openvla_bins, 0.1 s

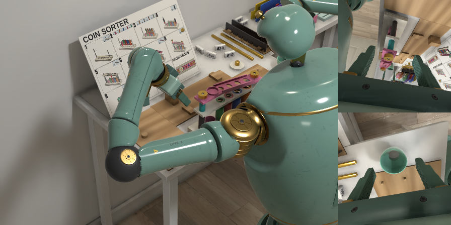R 428 -223 2059, 0 76 64, 65 49 -59, 75. L 24 -50 1646, 42 40 82, -66 -48 57, 70. Base. Camera 1241, 0 -76 -64

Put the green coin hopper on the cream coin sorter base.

128 129 129 128 128 128 173 128 128 128 128 128 128 162 128 128 128
